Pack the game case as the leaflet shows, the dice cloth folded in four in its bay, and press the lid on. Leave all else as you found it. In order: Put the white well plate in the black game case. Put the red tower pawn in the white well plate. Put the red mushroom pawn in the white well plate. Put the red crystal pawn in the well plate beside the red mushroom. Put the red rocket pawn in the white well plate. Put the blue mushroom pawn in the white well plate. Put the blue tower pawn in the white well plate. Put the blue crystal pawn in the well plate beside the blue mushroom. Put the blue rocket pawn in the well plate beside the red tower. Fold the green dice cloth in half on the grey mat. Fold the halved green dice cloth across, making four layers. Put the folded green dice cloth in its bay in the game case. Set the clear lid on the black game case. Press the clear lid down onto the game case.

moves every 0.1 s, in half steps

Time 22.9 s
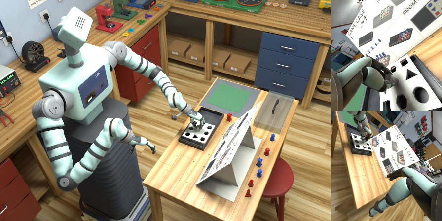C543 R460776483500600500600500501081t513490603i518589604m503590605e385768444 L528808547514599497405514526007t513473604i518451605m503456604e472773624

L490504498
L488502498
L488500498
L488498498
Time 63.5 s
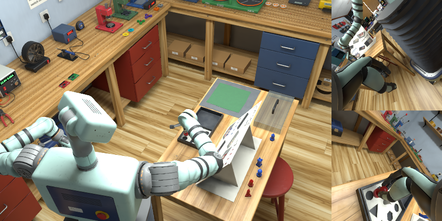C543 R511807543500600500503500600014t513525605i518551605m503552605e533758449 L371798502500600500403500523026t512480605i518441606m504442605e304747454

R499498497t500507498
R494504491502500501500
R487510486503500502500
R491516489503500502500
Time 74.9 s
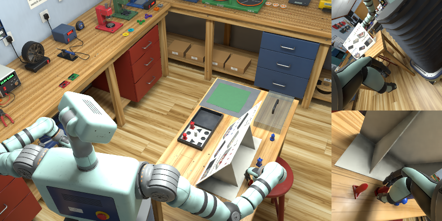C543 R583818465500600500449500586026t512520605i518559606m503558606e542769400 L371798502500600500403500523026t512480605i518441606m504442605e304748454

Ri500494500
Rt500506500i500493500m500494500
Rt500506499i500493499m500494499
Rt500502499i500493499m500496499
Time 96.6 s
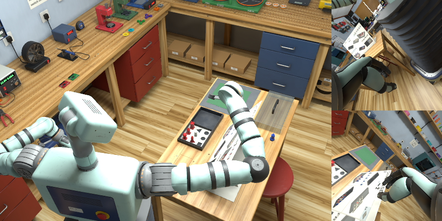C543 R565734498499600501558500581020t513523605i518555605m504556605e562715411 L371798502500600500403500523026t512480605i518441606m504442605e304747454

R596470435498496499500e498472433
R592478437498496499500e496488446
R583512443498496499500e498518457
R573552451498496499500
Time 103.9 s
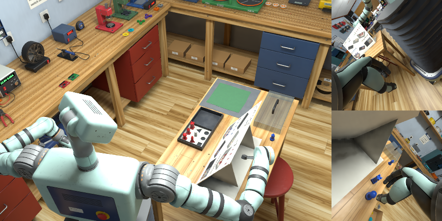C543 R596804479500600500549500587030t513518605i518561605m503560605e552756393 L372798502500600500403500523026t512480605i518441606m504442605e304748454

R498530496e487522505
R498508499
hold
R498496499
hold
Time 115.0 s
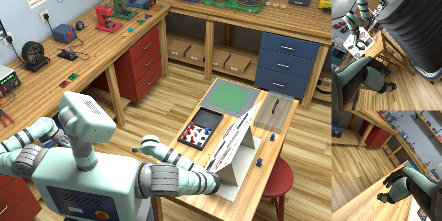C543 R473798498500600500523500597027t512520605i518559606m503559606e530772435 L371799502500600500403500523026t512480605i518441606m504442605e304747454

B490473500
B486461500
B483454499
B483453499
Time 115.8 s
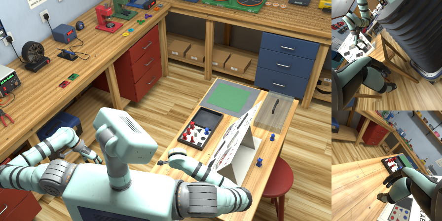C543 R501798480499600501523499597027t512520605i518559606m503559606e555772418 L399798483499600500403499524026t512480605i518441606m504442605e330748437

hold
hold
hold
hold
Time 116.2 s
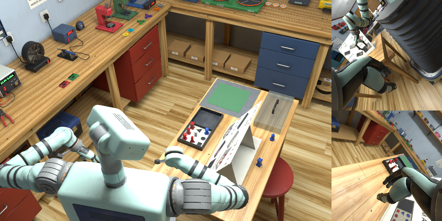C543 R499799481500600500523500597027t512520605i518559606m503559606e555772418 L397799485500600499403501524026t512480605i518441606m504442605e330748437

hold
hold
hold
hold
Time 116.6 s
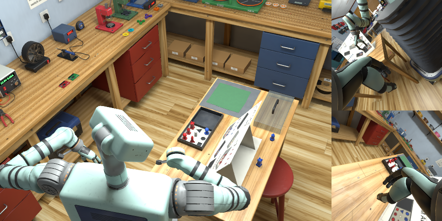C543 R500799481500600500523500597027t512520605i518559606m503559606e555772418 L398798484500600500403500524026t512480605i518441606m504442605e330748437

R508470503i500499500
R524440507t500498500i500502500m500502500
R551426521500502500500
R575422532
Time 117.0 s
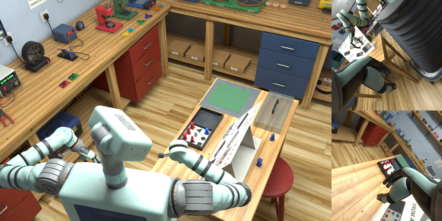C543 R505788484500600500524500597029t512519605i518560606m503560606e558769420 L397798484500600500403500524026t512480605i518441606m504442605e330747437

R588426541500502500500
R596432547500504500500
R598432548
R595430546501504498500
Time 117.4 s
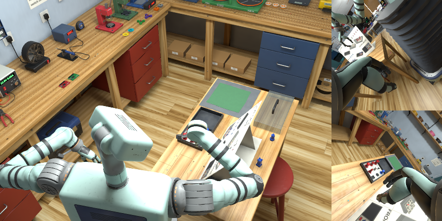C543 R523775493499600500525500597030t512518605i518561606m503561606e568756422 L397798485500600500403500524026t512480605i518441606m504442605e330748437

R587424546501504498500
R579416545500504500500
R565402543501504498500
R554394538501504498500
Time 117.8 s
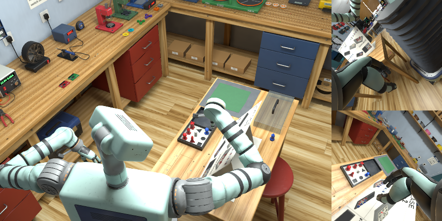C543 R543754506500600500528501596030t512518605i518561606m503561606e573743427 L398798484500600500403500524026t512480605i518441606m504442605e330747437

R560396522501504498500
R574402505503504499500e513446506
R591416488503504499500e517458490
R604434477500504500500e521466476
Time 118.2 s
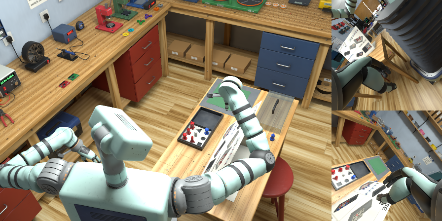C543 R559733509500600500531500595030t512518605i518561606m503561606e576730429 L397798485500600500403500524026t512480605i518441606m504442605e330747437

R610450467500504500500e522472472
R611468462501504498500e521486466
R604508462501504498500e518510459
R592552466e513534456
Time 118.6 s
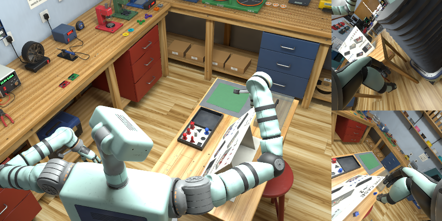C543 R584728502499600500533500594030t512518605i518561606m503561606e581728421 L398798484500600500403500524026t512480605i518441606m504442605e330748437

R571584474499504497500e505554457
R551606479499506497500e498564460
R535618485e492568463
R524618490500504500500e486566468
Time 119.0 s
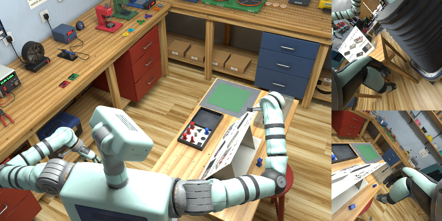C543 R596751498500600500536500593030t512518605i518561606m503561606e581741411 L398798484500600500403500524026t512480605i518441606m504442605e330747437

R517620493500504500500e482564473
R512622494501504498500e479562478
R509622494e475558480
R506620495500502500500e473552486
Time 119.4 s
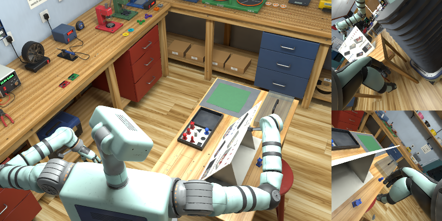C543 R600779497500600500538500592030t512518605i518561606m503561606e576754406 L398798484500600500403500524026t512480605i518441606m504442605e330747437

R502616497500502500500
R501606498501502498500
R501586498501502498500
R498562499
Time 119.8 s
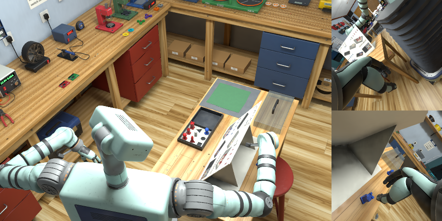C543 R601803496500600500540500592030t512518605i518561606m503561606e571763405 L398798484500600500403500524026t512480605i518441606m504442605e330747437

R498532499
hold
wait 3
R498496499
hold
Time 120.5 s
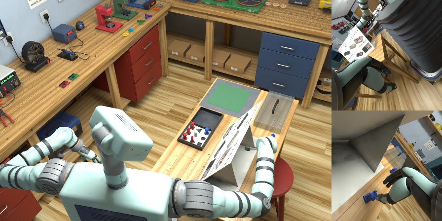C543 R601807497500600500540500592030t512518605i518561606m503561606e570765405 L398798484500600500403500524026t512480605i518441606m504442605e330747437

R498496499
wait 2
R491516489500512500500
R482536480500522500500
R486542485500516500500
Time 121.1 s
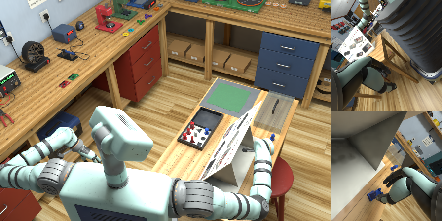C543 R599811495500600500547500588030t512518605i518561606m503561606e568767403 L398798484500600500403500524026t512480605i518441606m504442605e330747437

R495540494
R498524499
hold
hold
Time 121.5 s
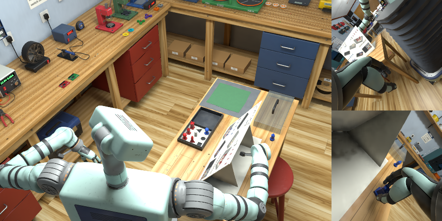C543 R598817494500600500550500587030t512518605i518561606m503561606e566769403 L398798484500600500403500524026t512480605i518441606m504442605e330747437

R499498497
Rt500505500i500496500m500496500
Rt500507500i500494500m500494500
Rt500507500i500494500m500494500
Rt500506499i500494499m500493499
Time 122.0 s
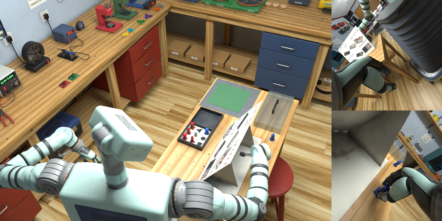C543 R598817494500600500550500587020t512524605i518556606m503556606e566769403 L398798484500600500403500524026t512480605i518441606m504442605e330747437

Rt500506499i500494499m500493499
Rt500506500i500495500m500494500
Rt501500500m500497500
Rt500499500i500496501m501500500
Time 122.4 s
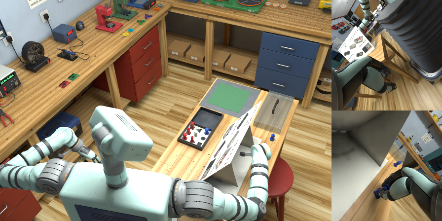C543 R598817494500600500550500587011t513527605i518550605m503551606e566769403 L398798484500600500403500524026t512480605i518441606m504442605e330747437

Ri500495500
Ri500493499
Rt500504499i500496499m500498499
Rt500508498i500496498m500496498
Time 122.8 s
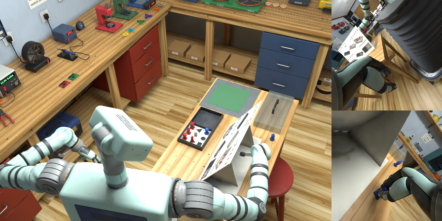C543 R598817494500600500550500587010t513526605i518545605m504551606e566769403 L398798484500600500403500524026t512480605i518441606m504442605e330748437

R499492497i500498499m500497499
R505470493500498500500i500498499m500497499
R514442487500496500500m500496499
R524416475500490500500
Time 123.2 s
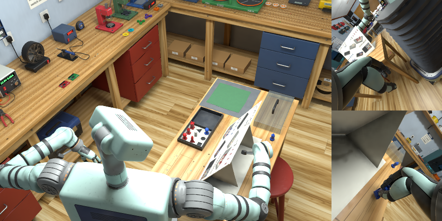C543 R600811493500600500548500588007t513528604i518544605m503551606e568767402 L398798484500600500403500524026t512480605i518441606m504442605e330747437

R533396467500484500500
R528382471500482500500t500506498i499498499
R516376480500480500500t500507498i499497499m500495498
R506374487499480502500t500508498
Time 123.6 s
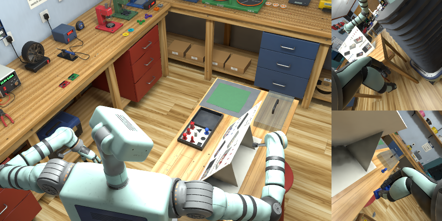C543 R605786487501600500536499593007t513528604i517544605m503551606e577756396 L398798484500600500403500524026t512480605i518441606m504442605e330747437

R496372492499480502500
R483372493500478500500
R468376493502478501500e522444508
R448386491501476503500
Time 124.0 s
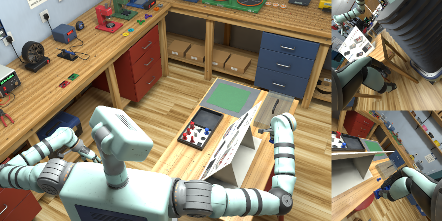C543 R602759486501600501521499598006t513529604i517544605m503551606e583743397 L398798484500600500403500524026t512480605i518441606m504442605e330747437

R428400492499474502500
R406424491499476502500
R389448489499476502500
R379470485499476502500e503486502
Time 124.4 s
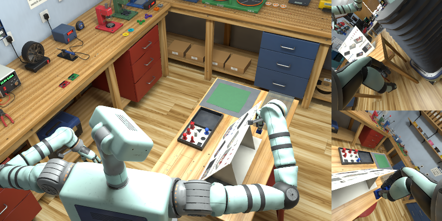C543 R582743484501600500502500600006t513529604i517544605m503551606e586734396 L398798484500600500403500524026t512480605i518441606m504442605e330747437

R375484484501476503500e500496507
R374492486501476503500e500496510
R375494484501478503500t499507498i500497499m501494497e499494519
R375500484498478503500e497498532
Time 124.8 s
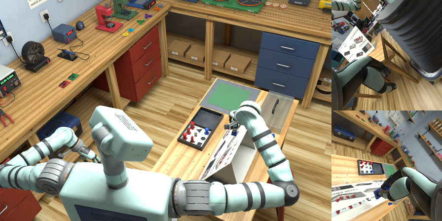C543 R555741480501600501485499599006t513528604i517544605m503551606e586732399 L398798484500600500403500524026t512480605i518441606m504442605e330747437

R374506486498478503500e493502546
R375514487501478503500e488508550
R378520486501478503500e482516558
R378530486501478503500e475526565
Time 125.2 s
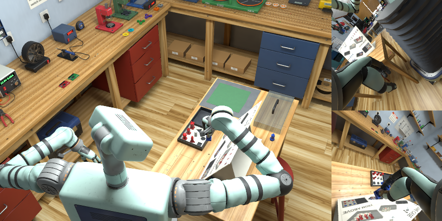C543 R528744477501600500469500595006t512528604i517543605m504551606e584733410 L398798484500600500403500524026t512480605i518441606m504442605e330747437

R381540489501480503500e467536569
R386548489501480503500e457544570
R389558489501480503500e448556564
R398568490501482503500e441572550
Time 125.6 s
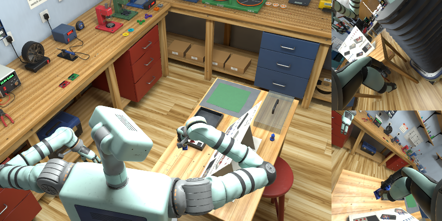C543 R503756474501600500455500589006t512528604i517543605m504551606e574743425 L397798484500600500403500524026t512480605i518441606m504442605e330748437

R412582490501482503500e439584526
R431596491499484502500e443594495
R450606492501488503500
R468606493502490501500
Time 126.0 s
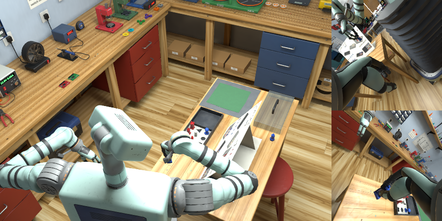C543 R487777472500600499445501584006t512528604i517543605m504551606e562762424 L397798485500600500403500524026t512480605i518441606m504442605e330747437

R483600496502492501500
R492576497502494501500
R495552497502496501500
R498526499
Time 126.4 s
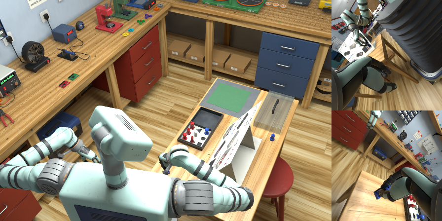C543 R485793472500600500441500581006t512528604i517543605m504551606e558771415 L397798484500600500403500524026t512480605i518441606m504442605e330747437

R498506499500498500500t499505499i500501500m500495498
hold
hold
R502498497t500506498i500499500
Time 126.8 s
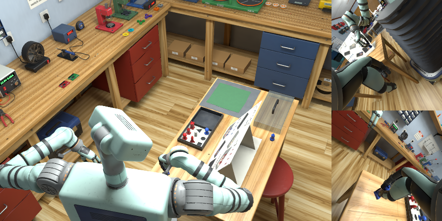C543 R484796472500600500441500580007t512528605i517544605m503551606e558772415 L397798484500600500403500524026t512480605i518441606m504442605e330747437

hold
E508502
E531506
E563513
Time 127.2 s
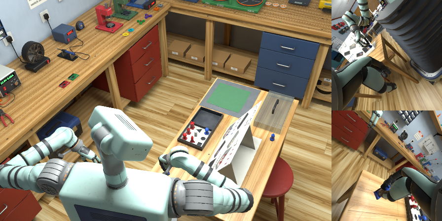C543 R484796472500600500441500580007t512528604i517544605m503551606e558772415 L397798484500600500403500524026t512480605i518441606m504442605e330747437

E595519
E619524
E630526
E625525
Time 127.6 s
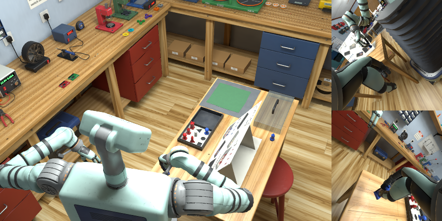C543 R484796472500600500441500580007t512528604i517544605m503551606e558772415 L397798484500600500403500524026t512480605i518441606m504442605e330747437

E605521
E572515
hold
hold
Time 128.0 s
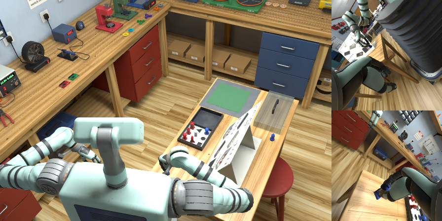C543 R484796472500600500441500580007t512528604i517544605m503551606e558772415 L397798484500600500403500524026t512480605i518441606m504442605e330747437

hold
hold
hold
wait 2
B500501499
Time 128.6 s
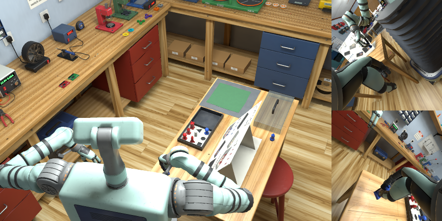C543 R484796472500600500441500580007t512528604i517544605m503551606e558772415 L397798484500600500403500524026t512480605i518441606m504442605e330747437

B500503495
B500506489
B500510483
B500515477
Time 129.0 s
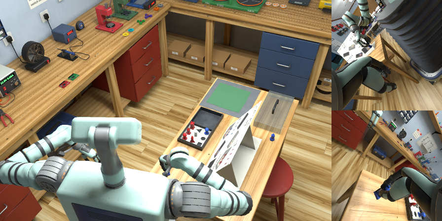C543 R485796471500600500444500583007t512528604i517544605m503551606e556772412 L398798487500600500404500528026t512480605i518441606m504442605e329747441

B500518471
B500521466
B500524461
B501528456
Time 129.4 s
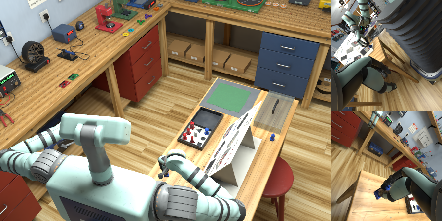C543 R483796470500600500454500589007t512528604i517544605m503551606e549772404 L399798496500600500408500538026t512480605i518441606m504442605e326748456

B501531451
B501533447
B501536442
B501539438
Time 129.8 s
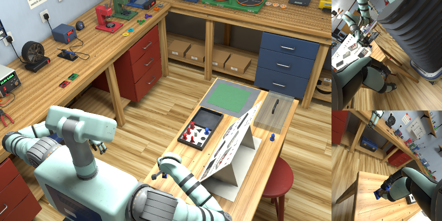C543 R481796468500600500470500595007t512528604i517544605m503551606e535772392 L403798508500600500415500553026t512480605i518441606m504442605e324748481

B502541434
B502543431
B502545428
B503547425
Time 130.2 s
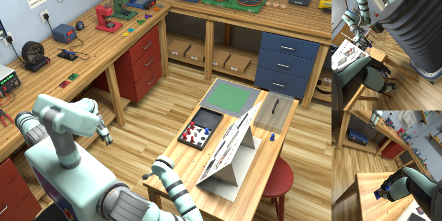C543 R478796467500600500491500600007t512528604i517544605m503551606e514772381 L410798522500600500429500571026t512480605i518441606m504442605e327748513

B503548422
B503549420
B503551419
B503552418
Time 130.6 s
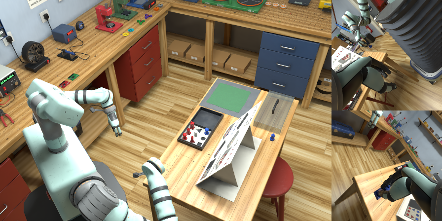C543 R474796466500600500516500599007t512528604i517544605m503551606e489772374 L422798537500600500449500586026t512480605i518441606m504442605e339748548

B503551417
B503551416
B503552417
B503552417
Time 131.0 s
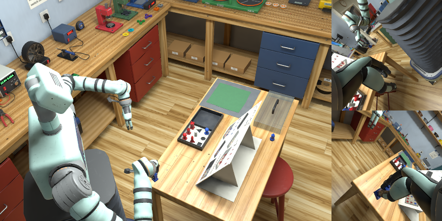C543 R470796466500600500541500591007t512528604i517544605m503551606e460772373 L438798548500600500473500596026t512480605i518441606m504442605e361748580

B503551418
B503550420
B502549421
B502548423
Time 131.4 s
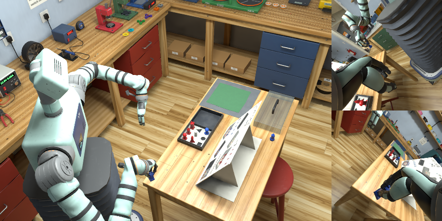C543 R466796467500600500562500578007t512528604i517544605m503551606e434772380 L456798554500600500498500600026t512480605i518441606m504442605e389748604

B503546426
B503545428
B502543431
B501540435
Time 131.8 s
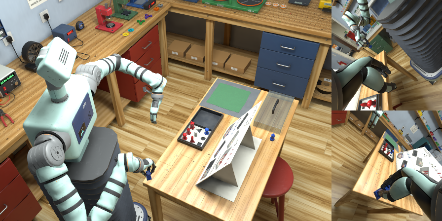C543 R464796469500600500578500563007t512528604i517544605m503551606e412772391 L473798556500600500520500598026t512480605i518441606m504442605e419747620

B501538439
B502536443
B501532448
B501529452
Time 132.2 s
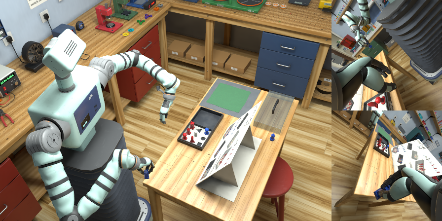C543 R462796470500600500588500548007t512528604i517544605m503551606e397772403 L486798555500600500536500593026t512480605i518441606m504442605e445747627

B501527457
B500524463
B500520468
B500517473
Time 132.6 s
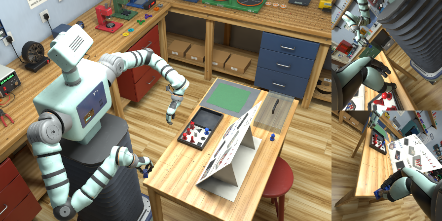C543 R461796472500600500592500538007t512528604i517544605m503551606e388772413 L494798553500600500546500589026t512480605i518441606m504442605e462747629

B500513479
B500509484
B500506490
B500503496
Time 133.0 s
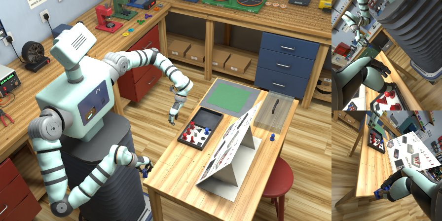C543 R460796472500600500594500534007t512528604i517544605m503551606e384772417 L497798552500600500550500587026t512480605i518441606m504442605e470747630

B501506499
B501515500
B502526501
B503537501
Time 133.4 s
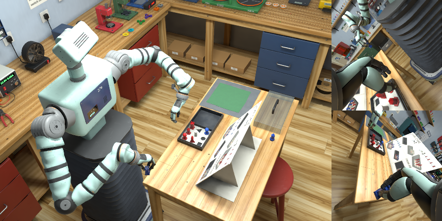C543 R464796478500600501594500534007t512528604i517544605m503551606e388772423 L501798558500600501550499587026t512480605i518441606m504442605e474748635

R507496512 B504547500
B504554500
B504559500
B505562500
